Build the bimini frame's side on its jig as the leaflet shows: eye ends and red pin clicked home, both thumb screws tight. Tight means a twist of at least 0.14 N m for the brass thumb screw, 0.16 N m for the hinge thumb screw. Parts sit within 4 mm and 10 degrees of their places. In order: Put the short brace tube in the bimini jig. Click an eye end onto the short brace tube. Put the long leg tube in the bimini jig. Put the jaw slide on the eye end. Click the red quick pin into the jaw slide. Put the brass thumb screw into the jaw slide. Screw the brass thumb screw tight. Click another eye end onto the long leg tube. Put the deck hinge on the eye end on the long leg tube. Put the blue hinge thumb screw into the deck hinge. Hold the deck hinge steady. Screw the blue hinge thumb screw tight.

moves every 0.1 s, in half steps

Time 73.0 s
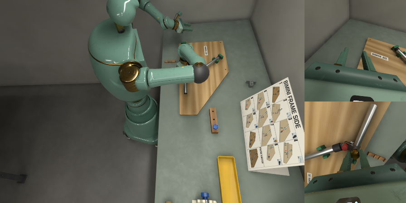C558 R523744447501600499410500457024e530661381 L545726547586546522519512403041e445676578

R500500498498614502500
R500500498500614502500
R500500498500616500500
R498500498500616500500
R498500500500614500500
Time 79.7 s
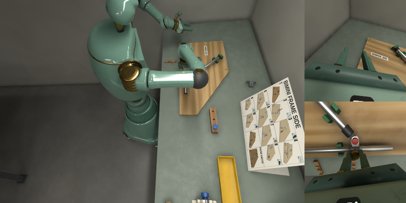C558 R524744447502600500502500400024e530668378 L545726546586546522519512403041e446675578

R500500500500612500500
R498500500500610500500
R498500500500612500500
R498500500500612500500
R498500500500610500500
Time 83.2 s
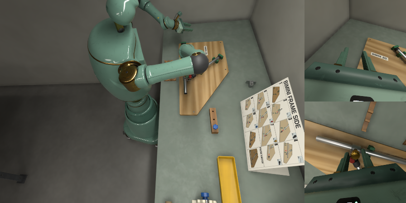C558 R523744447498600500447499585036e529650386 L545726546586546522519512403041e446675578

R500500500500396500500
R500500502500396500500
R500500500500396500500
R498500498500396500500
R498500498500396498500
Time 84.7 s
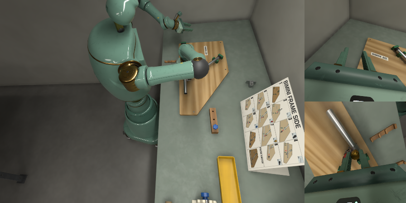C558 R523744447499600499413500550024e530656384 L545726547586546522519512403041e446675578

R500500500500616500500
R500500500500616500500
R500500500500616500500e494466520
R500500500500616500500
R500500500500614500500
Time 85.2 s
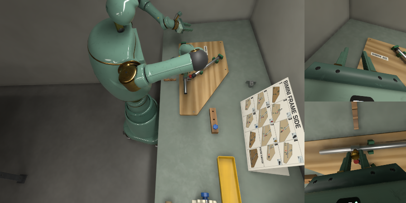C558 R523745447498600500504500600024e528647389 L545726547586546522519512403041e446675578

R500500500500596500500
R500500500500574500500
R500500500500562500500
R500500500500556500500
R502500500500536500500
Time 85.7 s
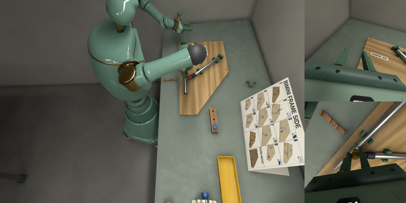C558 R523745448499600501563500578024e527642392 L545726546586546522519512403041e446675578

R500500500500514500500
R500500500
hold
hold
R500500500500516498500
R500500500500528498500
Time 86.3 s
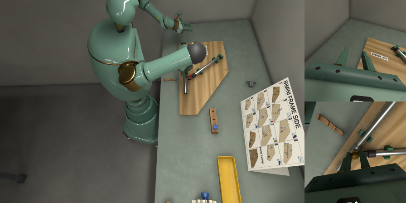C558 R523745448499600501571500571024e526641393 L545726546586546522519512403041e446675578

R500500500500520500500
hold
hold
R500500500500502500520
hold
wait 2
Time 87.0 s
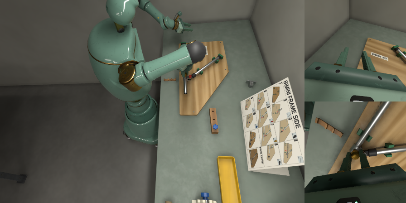C558 R523745448499600501574500567024e526640394 L545726546586546522519512403041e446675578

hold
hold
hold
hold
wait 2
R500476500
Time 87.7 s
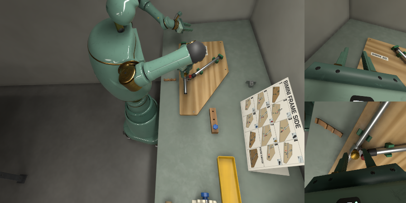C558 R523744448499600501575500566044e526640394 L545726546586546522519512403041e446675578

R506456492500498498500
R526462460500494496500
R549478429498492494500
R565486407496490492500
R571490397496486490505e495516390
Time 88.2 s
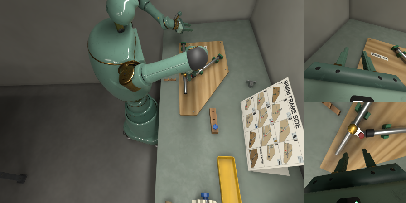C558 R533737434504600500571497571044e525635379 L545726546586546522519512402041e446675578

R569492395496486488500e494552370
R567496395494488488500e485566374
R567498395494488488500e475564388
R565498395494486488505e469544406
R561498391492486490500e461538418
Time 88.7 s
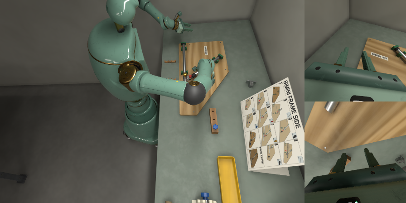C558 R553735403515599498559493580054e519649347 L545726546586546522519512403041e446675578

R557498389492486490503e457540423
R555496387492486488500
R555492385492488488500
R551494387492488488500
R549496389492486488500
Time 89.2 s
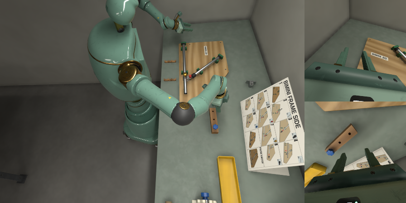C558 R568734373525597494548493588057e507656329 L545726546586546522519512403041e446675578

R547496387492486488500
R547498385490486488504
R543500382490486488500
R539498382490486488500e472510478
R533496384490486488497e470504480
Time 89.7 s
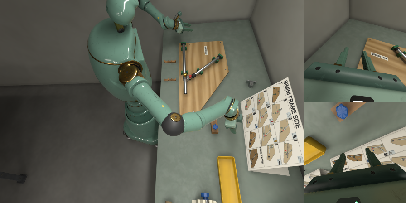C558 R580734341536593490535496594060e498660321 L545726546586546522519512403041e446675578

R527494392490488488500
R521494408492490490500
R519496426494492492500
R515496450496494494500
R508496472496496496500
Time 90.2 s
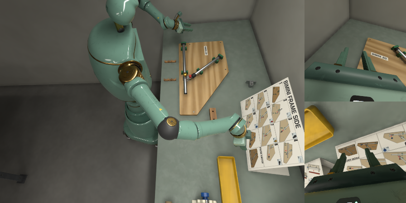C558 R586733320543589489526499596058e493662318 L545726546586546522519512403041e446675578

R502498488
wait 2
R500500500
hold
B499497500
B498492500
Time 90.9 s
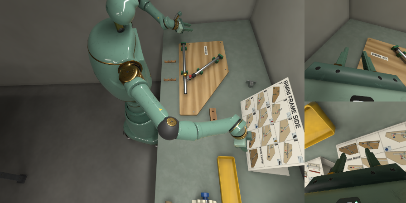C558 R586733319544589488526500597058e493663317 L545726546586546522519512402041e446675577

B497487500
B495481500
B493475500
B492471500
B491467500
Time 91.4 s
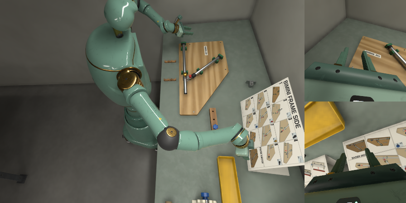C558 R585733307544589488526500597058e493663305 L544726534586546522519512402041e445675566

B490462501
B489458501
B488456500
B487454500
B487452500
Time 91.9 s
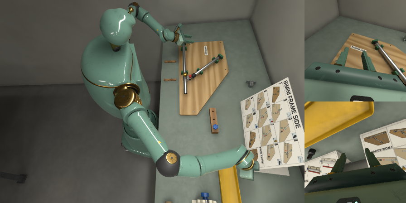C558 R584733284544589488526500597058e491663282 L542726511586546522519512403041e443675542

B487451500
B487451500
B487452500
B488453500
B488454501
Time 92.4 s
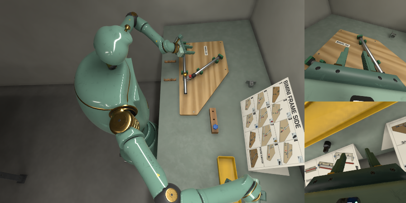C558 R582733257544589488526500597058e490663255 L541726484586546522519512403041e442675515

B488457501
B489461500
B491464500
B492468500
B493473500
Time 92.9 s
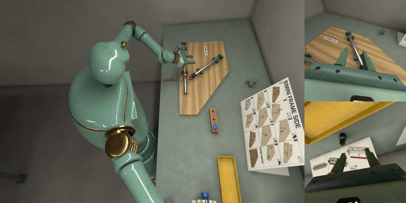C558 R581733235544589488526500597058e489663233 L540726462586546523519512403041e440675494

B494478500
B495483500
B497489500
B499495500
hold
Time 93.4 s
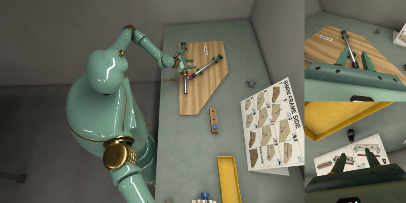C558 R581733227544589488526500597058e488663225 L539726454586546523519512403041e440675485

hold
hold
hold
hold
hold
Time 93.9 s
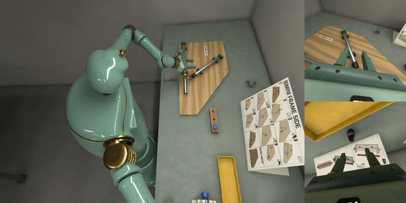C558 R581733227544589488526500597058e488663225 L539726454586546522519512403041e440675485

R498514496
R496530492
R494536488
R496532488
R496524492
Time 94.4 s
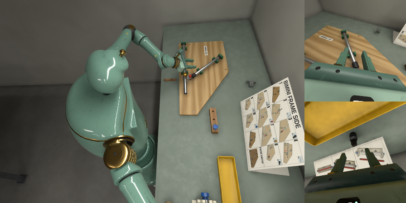C558 R580740225544589488526500597058e489665226 L539726454586546522519512403041e440675485

R498516496500502500500
R498508498
R500502500
hold
hold
hold
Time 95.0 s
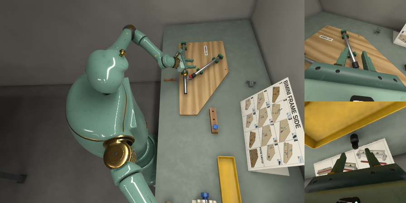C558 R580743225544589488527500596058e490665226 L539726454586546522519512403041e440675485

R494516504500502500492
R492534508500504500500
R496546506500504500500
R504548502
R506546500
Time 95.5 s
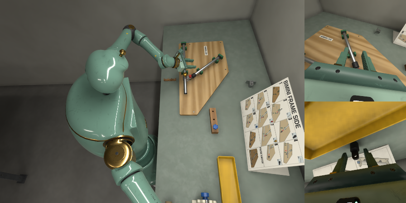C558 R580753226543589487529500596050e492668228 L539726454586546522519512403041e440675485

R506542498
R506530498
R504518500
hold
hold
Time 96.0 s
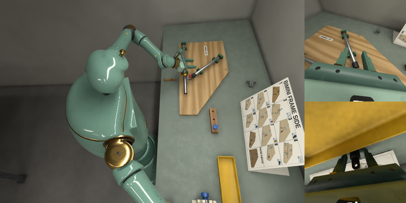C558 R581759225543589487529500596050e496672231 L539726454586546522519512403041e440675485

hold
R500500498500500500460
R500500500500500500460
R500498500500500500464
hold
hold
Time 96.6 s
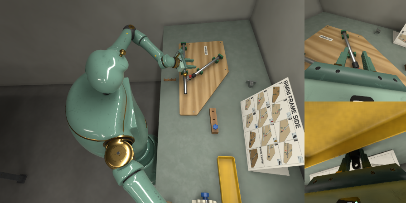C558 R581759225543589487529500596029e496672231 L539726454586546522519512403041e440675485

hold
R500476500
R496450502
R478428512e466462472
R458416524
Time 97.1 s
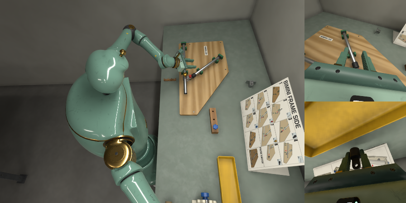C558 R579750226544589487529500596029e492667227 L539726454586546522519512403041e440675485

R436418533
R424428537
R428446537
R438464533
R456480523
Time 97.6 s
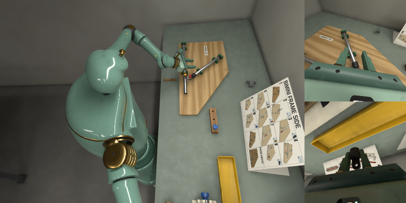C558 R560732236544589487529500596029e473664218 L539726454586546522519512403041e440675485

R472490516
R486496508
R494500502500500500500
hold
hold
B500500501
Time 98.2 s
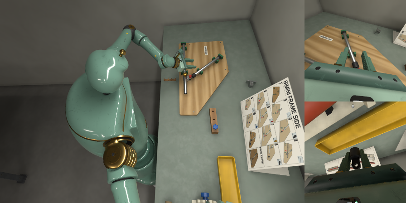C558 R558731237544589487529500596029e469665217 L539726454586546522519512403041e440675485

B501502509
B503507523
B505512539
B506516553
B507518562
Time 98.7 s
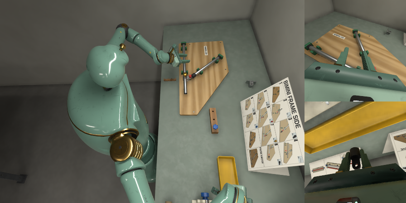C558 R568732253545589491520500598029e484665228 L530726468584546530528512405041e425675492

B508520567
B508520568
B507519563
B506516554
B505512542
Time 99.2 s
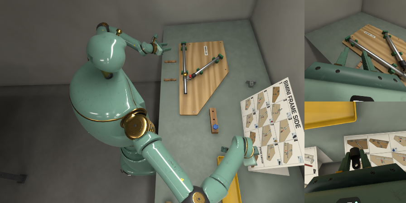C558 R588731307545589502495501600029e512665257 L496726504573546550551512415041e392675499

B503508526
B502504512
B503503513
B506506526
B510509541
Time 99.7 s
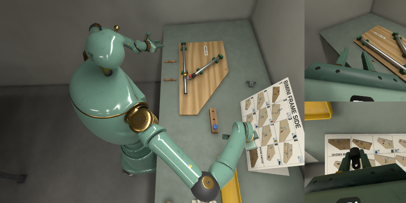C558 R592732324545589507486500599029e521665269 L484725513569545557558513420041e381675500

B512512554
B514515563
B515516568
B514515567
B513514561
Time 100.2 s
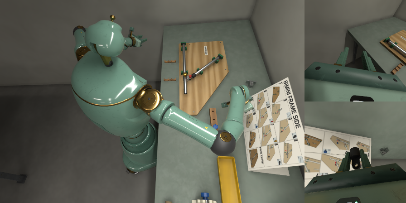C558 R598731376542589516464500593029e542665305 L449726535554546571575512435041e352675498

B511512552
B509509538
B505505522
hold
hold
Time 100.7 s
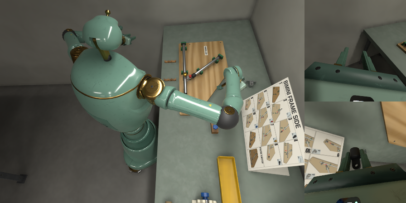C558 R597731403540589521453501588029e549665326 L429726543545546577582512445041e337675494

hold
hold
hold
hold
hold
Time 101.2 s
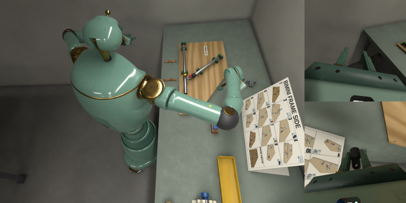C558 R597731402540589521453500588029e549665325 L430726542545546577582512445041e338675494

R486504500494482494500
R470508500486460484500
R456512501480440476500
R444516501474424470500
R438520503468414462500
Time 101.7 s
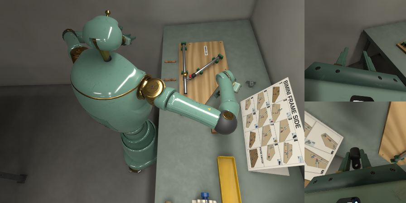C558 R590734402544586526427518566029e546666321 L430726542545546577582512445041e338675494

R436520505466410460500
R434518505466410458500
R432518505469410456500e480506476
R432518505471412456500
R430518507471412454500
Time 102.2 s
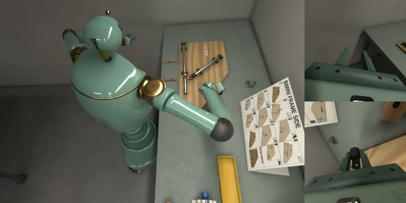C558 R570739404549576543426562475029e542667315 L430726542545546577582512445041e338675494

R430518509473412452500
R432516511475414450500
R432516509479416448500
R430518509481416444500e508494508
R432520507485418442500e514494512
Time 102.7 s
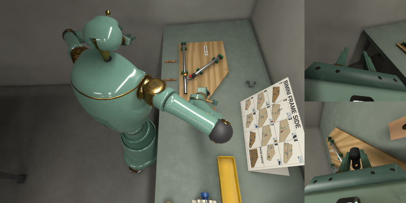C558 R553744406542566562495570429029e542666314 L430726542545546577582512445041e338675494

R432520505487420442500e512500514
R430520507489420438500e512508516
R430520507493422436500e514512520
R430518505497426438500
R430514503501430440500
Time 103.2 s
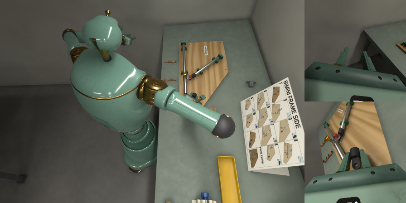C558 R532750408521553582584534457029e545668319 L430726542545546577582512445041e338675494

R438512503503442446500
R452510503505454456500
R466508502504468470500
R478504502502482482500
R490502500502492492500
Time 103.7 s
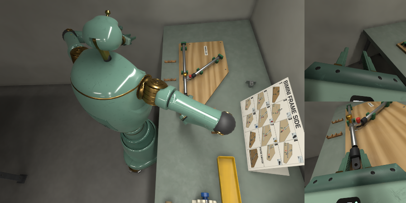C558 R520752409506546589600500494029e548672324 L430726542545546577582512445041e338675494

R498500500
hold
hold
hold
R504506510498502500500
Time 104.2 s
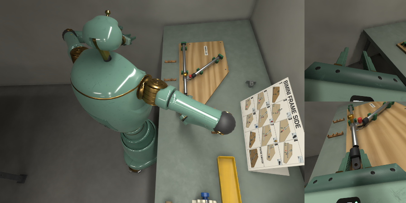C558 R520753409505545589600500495029e548673324 L430726542545546577582512445041e338675494

R508512520496504500500
R508510522
R504506516
R502502512e500508502
R500500512e498508498
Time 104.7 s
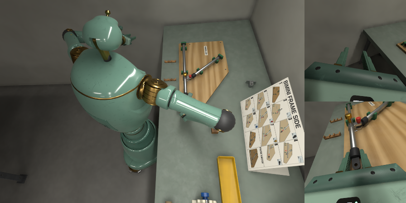C558 R521755414506547588600499493029e549676328 L430726542545546577582512445041e338675494

hold
hold
hold
R500500502
hold
hold
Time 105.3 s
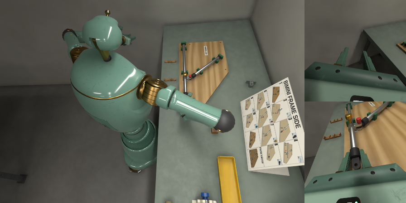C558 R521755414506547588600499493029e549676328 L430726542545546577582512445041e338675494

R500500506
R500500514
R502500518
R502500516
R500500514
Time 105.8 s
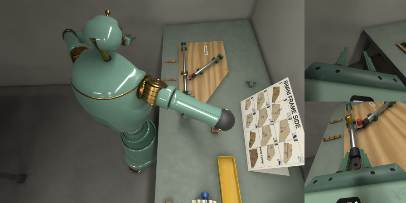C558 R521755418506547588600499493029e550678330 L430726542545546577582512445041e338675494

R500500512
hold
R500500504
R500500504
hold
R500500504500500500517
